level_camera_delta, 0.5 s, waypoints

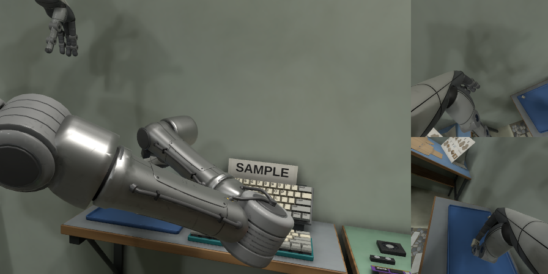R -138 351 967, 0 100 0, -64 0 77, 4, tips 16 36 134, 17 64 135, 7 48 76, -11 44 68. L -375 -34 1003, 0 100 0, -5 0 -100, 104, tips 9 10 133, 25 -112 135, 6 -113 135, -11 -113 131. Base. Camera 407, 1 17 99, 100 -6 0

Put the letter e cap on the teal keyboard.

R570490480500417500497t500502499i500498499m500500500r500500501 L500500500500500500500 B500500500
